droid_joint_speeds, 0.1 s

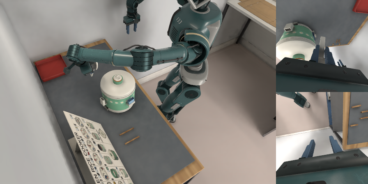R joints 86 51 -93 112 85 -85 107, 420 -201 152, 0 0 -100, 71 70 0, 49. L joints 119 45 -136 66 -34 78 36, 535 319 254, -7 -43 -90, 55 -77 33, 19. Torso joints 449. Base. Camera 190 1013 1046, 7 -60 -79, -98 -18 5

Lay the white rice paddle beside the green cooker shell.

[0.03, 0.00, 0.02, 0.00, 0.04, -0.03, -0.01, 0.55, -0.08, 0.38, 0.54, -0.24, -0.56, 1.03, 0.81, 1.00, -0.019, 0.000, 0.000, 0.00]
